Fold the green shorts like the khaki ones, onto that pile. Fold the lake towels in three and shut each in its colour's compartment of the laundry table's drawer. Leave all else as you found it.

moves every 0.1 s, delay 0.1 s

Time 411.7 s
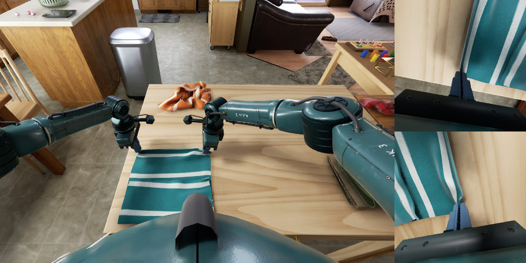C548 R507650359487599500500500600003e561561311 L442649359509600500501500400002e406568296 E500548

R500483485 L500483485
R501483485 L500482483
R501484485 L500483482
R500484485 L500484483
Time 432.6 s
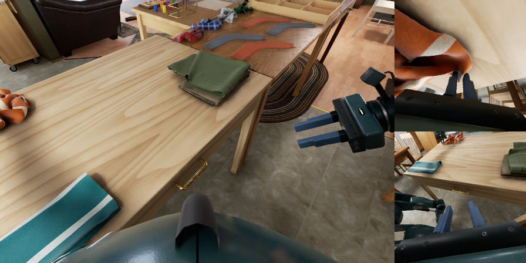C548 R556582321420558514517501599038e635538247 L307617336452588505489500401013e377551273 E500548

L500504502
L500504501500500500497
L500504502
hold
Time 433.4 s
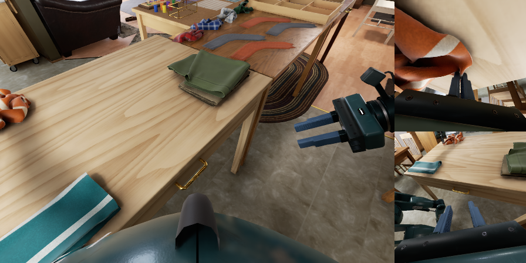C548 R556582321420558514517501599038e635538248 L307617337452587505489499401005e378552276 E500548

hold
hold
L500504502
hold
L501504501
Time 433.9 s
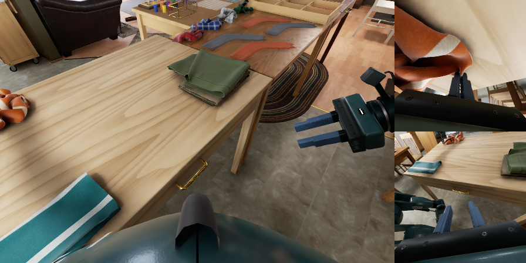C548 R556582321420558514517501599038e635538248 L307617337452588504490499401004e378552276 E500548

hold
hold
L501503501
R500497501e500495500 L501500501e501498501
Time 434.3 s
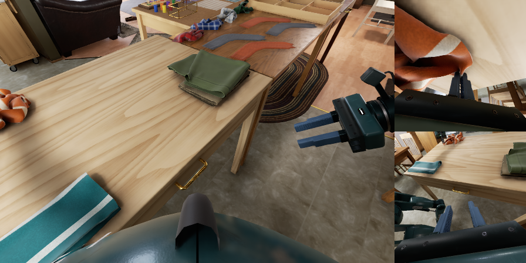C548 R556582321420558514517501599038e635538248 L307617337452588505490500401004e378552276 E500548

R500490500e500489500 L501494501e501492501
R499484500e500483500 L500486501e501485501
R500479500e500481500 L500479500e499480499
R500475500e500480499 L500475500e498477497
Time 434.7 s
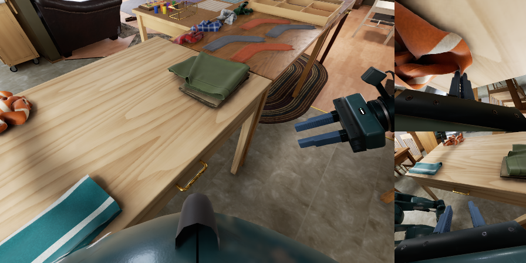C548 R557582321420558514517501599038e635538247 L307617337452588505490499401004e379552276 E500548

R500477500e500480499 L500477500e499478498
R500480500e500480500 L500479500e500480500
R500481500e500480500 L500481500e500480500
R500481500e500481500 L500482499e500481500
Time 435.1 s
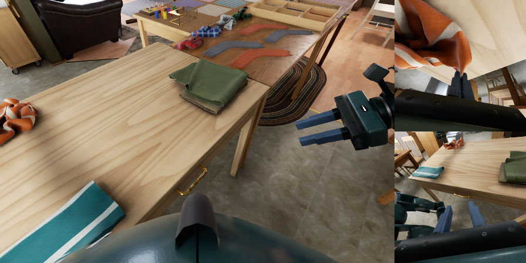C548 R557580321420558514517501599038e635538247 L307616337452588505489500401004e378551276 E500548

R500479500e500479500 L500479500e500479499
R500480500e500478500 L500479500e500479500
R500479501e500479500 L500479500e500480500
R500479500e500479500 L500479500e500479500
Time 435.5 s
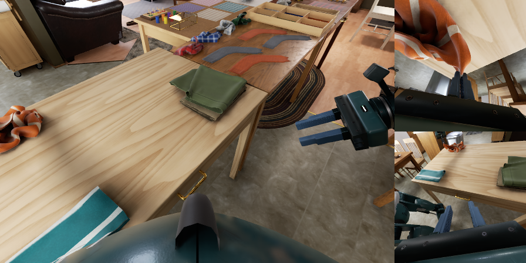C548 R557580321420558514517501599038e635537247 L307616337452588505490500401004e378550275 E500548

R500480499e500479500 L500480500e500478500
R500481500e500480500 L500481500e500480500
R500481500e500481500 L500481500e500481500
R500482500e500480500 L500482500e500481500
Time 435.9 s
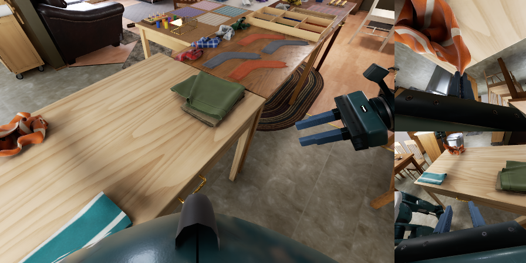C548 R557580321420558514517501599038e635538247 L307616337452588505490500401004e378551276 E500548

R500486500e500482501 L500486500e502484501
R500492500e500487501 L500492500e502490502
hold
hold
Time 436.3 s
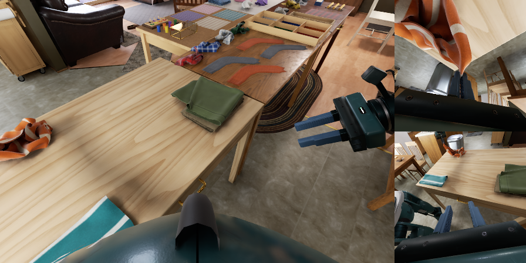C548 R557582321420558513517501599038e635538247 L307617337452588505490499401004e379552276 E500548

hold
hold
hold
L500500500
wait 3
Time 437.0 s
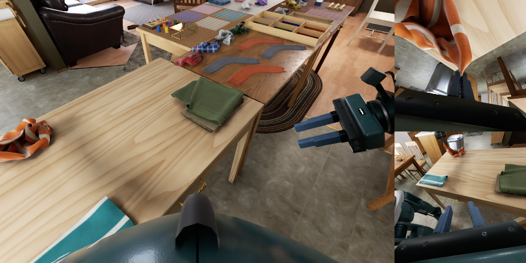C548 R557582321420558514517501599038e635538247 L307617337452588505489500401004e379552276 E500548

L500499500
L503494501
L507487501500500499500
L512478501500500498500
L516472502501501497500
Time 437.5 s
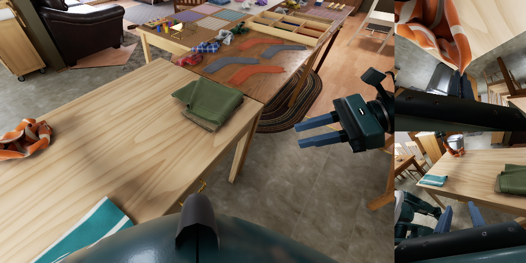C548 R557582321420558514517501599038e635538247 L309614337453588505490500401004e377550274 E500548

L519467503501501497500
L522464504501500496500
L525463505501500496500
L526463505501500496500
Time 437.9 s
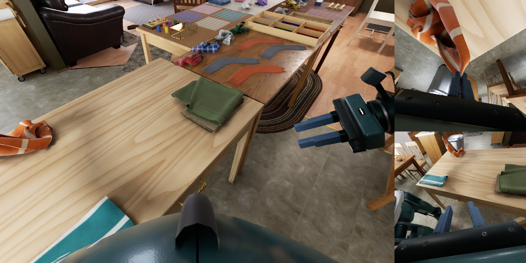C548 R557582321420558514517501599038e635538247 L318599339457590506489502401004e373544267 E500548

L526464504501500496500
L527466505501500496500
L529468505501500496500
L530469506501500495500
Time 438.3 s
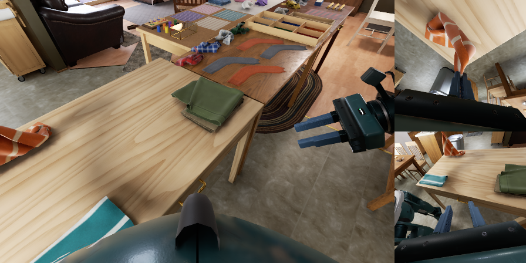C548 R557582321420558514517501599038e635538247 L330584341462592508489504401004e371540264 E500548

L531470506501500495500
L533471506501500495500e502490505
L535472506501501495500e503489505
L536473507501501494500
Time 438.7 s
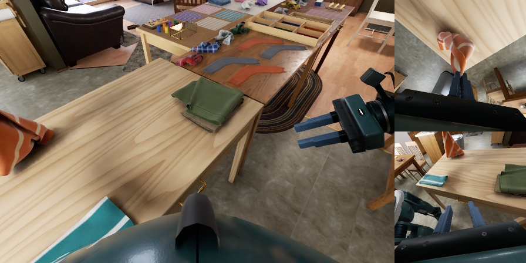C548 R557583321420558514517501599038e635538247 L344571344468594510489506401004e372537265 E500548

L537473508502500494500
L538473508502500495500
L539475507501500495500
L539476506501500495500
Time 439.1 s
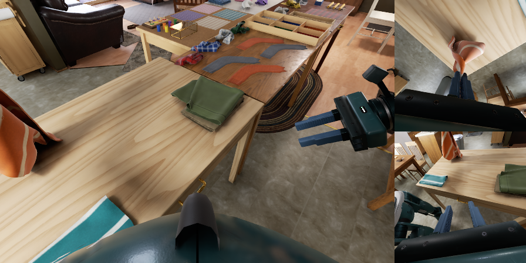C548 R557581321420558514517501599038e635538247 L360558347476596512489509401004e374532269 E500548

L540477506502500494500
L540478505502500494500
L541478505501500495500
L541478505501501495500
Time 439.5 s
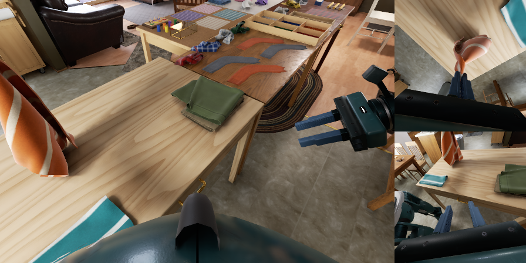C548 R557581321420558514517501599038e635538247 L377549349483598514490512401004e377529274 E500548

L541480504502501494500e507484508
L541481503502500494500e507480506
L541481502502500494500e508479505
L542482502502500494500e509482505
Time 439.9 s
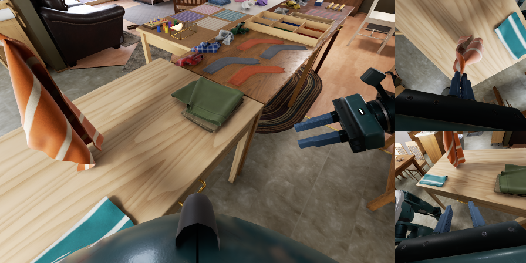C548 R557582321420558513517501599038e635538247 L395541351491598516491515402004e380524278 E500548

L543481502502500494500e511482507
L544482501502500494500e512483508
L544482500502500494500e512486509
L544483499502501494500e513489511
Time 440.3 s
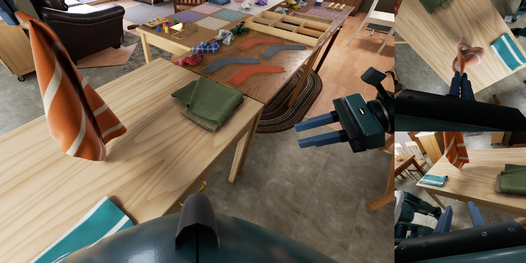C548 R557582321420558513517501599038e635538247 L413533352499598518492518402004e385516281 E500548

L544484499502501494500e513491510
L544486498502500494500e514491510
L544487496502500494500e513492509
L543489495502500494500e512494509
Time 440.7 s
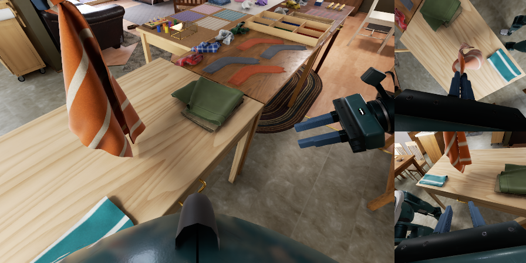C548 R557582321420558513517501599038e635538247 L433527351507598521494521402004e391511286 E500548

L542491493502500493500e511495508
L542493492501500493500e510495506
L542494490502500493500
L544494489502501493500
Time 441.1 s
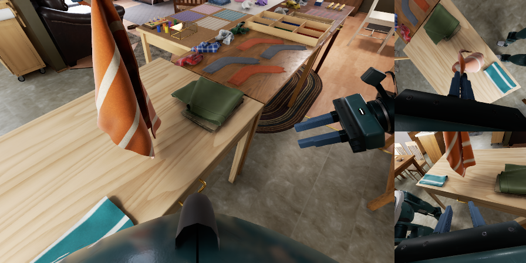C548 R557582321420558513517501599038e635538247 L451523348516596523496524403004e396509289 E500548

L543495488502501493500
L543496486502500494500
L543496485502500494500e512494505
L544496484502500493500e512493505
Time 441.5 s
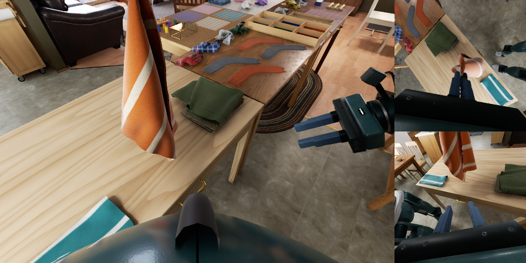C548 R557582321420558514517501599038e635538247 L470521342525594525497527404004e401507292 E500548

L540497484502500493500e511495505
L534498486502500494500e510497505
L524499489501500496500e508498503
L516500492501500497500e505498502
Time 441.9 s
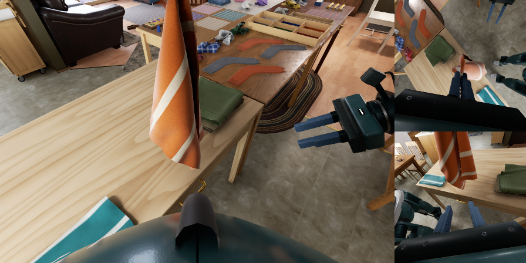C548 R557582321420558514517501599038e635538247 L486520336533590528500529404004e406505295 E500548

L508500496
hold
hold
hold
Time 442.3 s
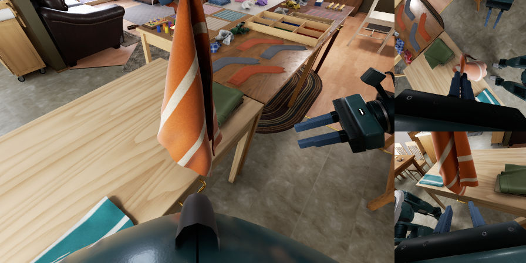C548 R557582321420558514517501599038e635538247 L489520335534590528500530405004e408505295 E500548

L500499500
hold
L500499500
hold
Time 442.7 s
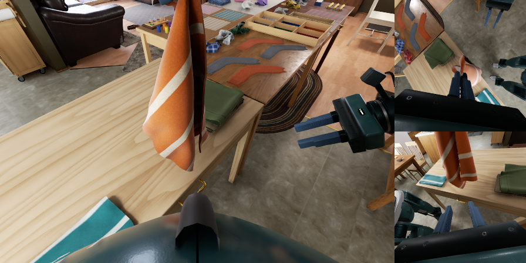C548 R557582321420558514517501599038e635538247 L489520335534590528500530405004e408505295 E500548

hold
hold
hold
hold
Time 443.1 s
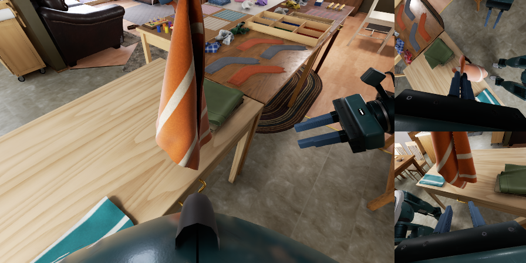C548 R557582321420558514517501599038e635538247 L489520335534590528500530405004e408504295 E500548

hold
hold
B501498504
B505493513
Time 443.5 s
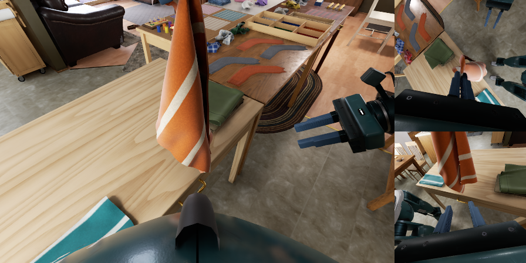C548 R557582321420558514517501599038e635538247 L489520335534590528500530405004e408504295 E500548

B510486526
B514480539
B518475549
B521471557
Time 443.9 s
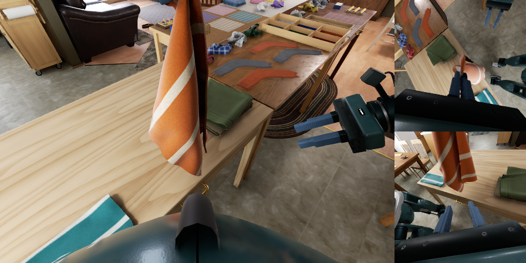C548 R557582321420558514517501599038e635538247 L489520335534590528500530405004e408504295 E500548

B523468562
B524467564
B523468562
B522470559
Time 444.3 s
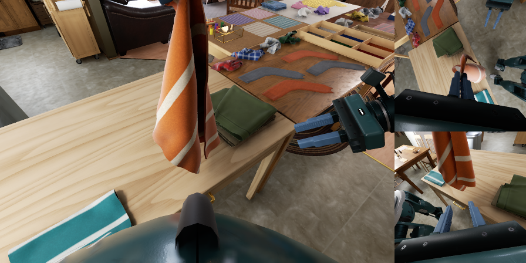C548 R556582321420558513517501599038e633538243 L489520335534590528500530405004e407504296 E500548

B519474552
B516478543
B512484532
B507490519
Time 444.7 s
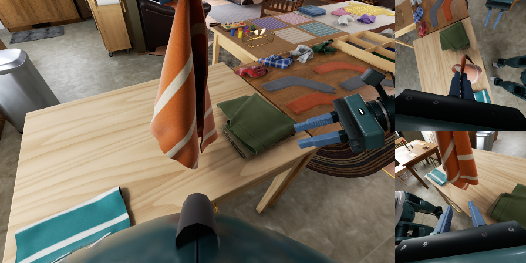C548 R557582321420558513517501599038e634538245 L489520335534590528500530405004e407504296 E500548

B502496508
R499499499 B502496508
B505490517
B509483529
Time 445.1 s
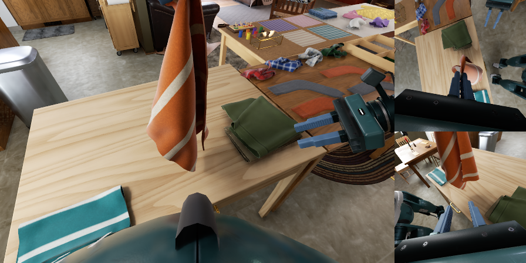C548 R557582321420558514517501599038e635538247 L489520335534589528500530405004e408505296 E500548

B513476540
B516472548
B518468555
B518467558
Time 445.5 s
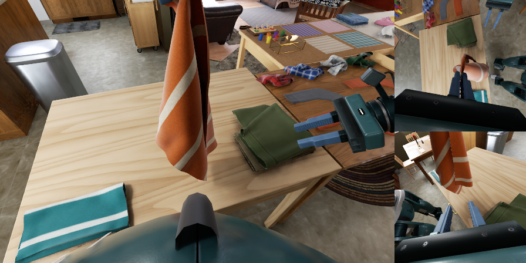C548 R557582321420558514517501599038e634538244 L489520335534590528500530405004e407505297 E500548

B519466559
B519467558
B518469555
B515473549
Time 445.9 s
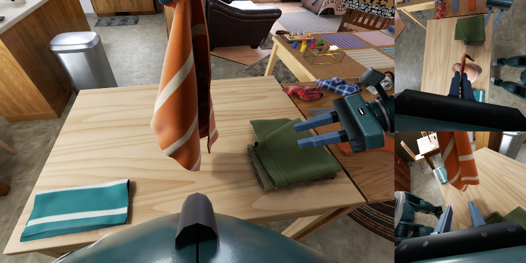C548 R556582321420558513517501599038e635538247 L489520335534590528500530405004e407505295 E500548

B513476541
B510481532
L500499500 B507488521
B503495510
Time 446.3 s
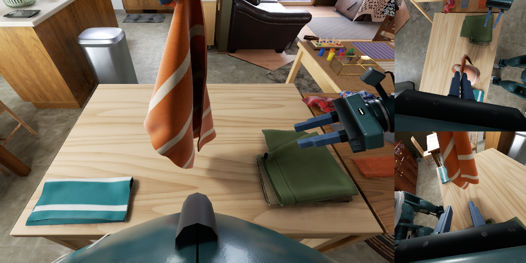C548 R556582321420558513517501599038e634538246 L489520335534590528500530405004e407504296 E500548

hold
hold
hold
hold
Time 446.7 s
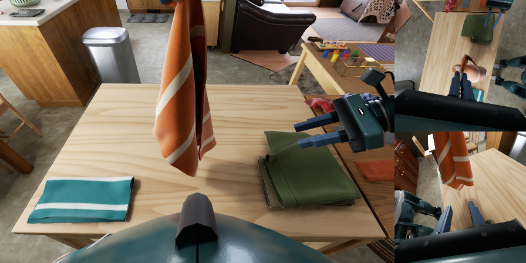C548 R557582321420558514517501599038e635538248 L489520335534590528500530405004e408504295 E500548

hold
hold
hold
hold
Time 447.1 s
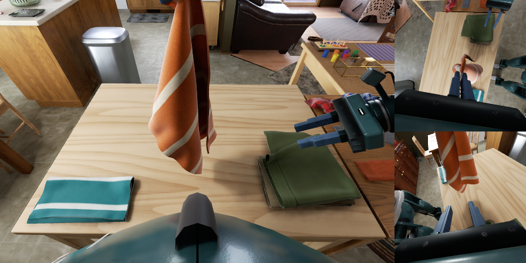C548 R557582321420558514517501599038e635538247 L489520335534590528500530405004e408504295 E500548

hold
hold
hold
hold
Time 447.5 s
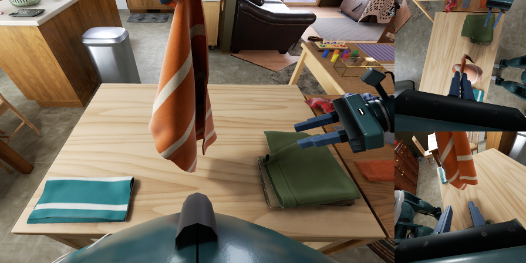C548 R557582321420558514517501599038e635538247 L489520335534590528500530405004e408504295 E500548

hold
hold
hold
hold
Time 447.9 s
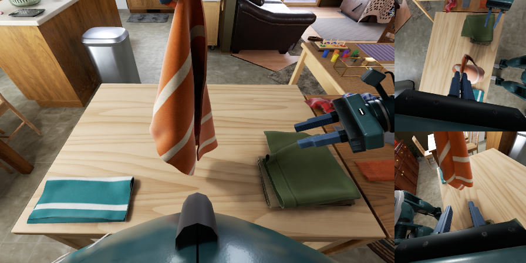C548 R557582321420558514517501599038e635538247 L489520335534590528500530405004e408504295 E500548

hold
hold
hold
hold
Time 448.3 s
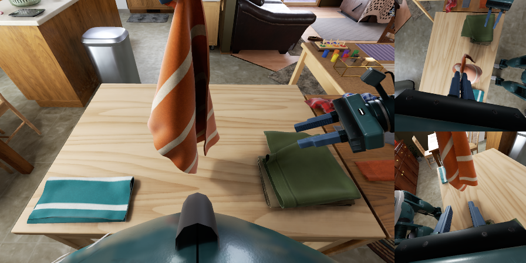C548 R557582321420558514517501599038e635538247 L489520335534590528500530405004e408504295 E500548

hold
hold
hold
hold
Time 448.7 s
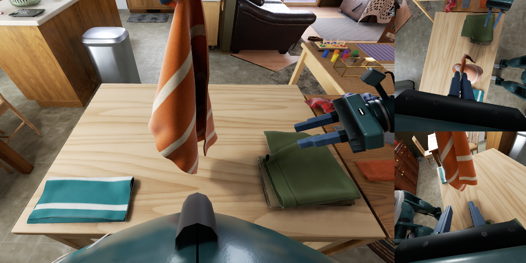C548 R557582321420558514517501599038e635538247 L489520335534590528500530405004e408504295 E500548

hold
hold
hold
hold
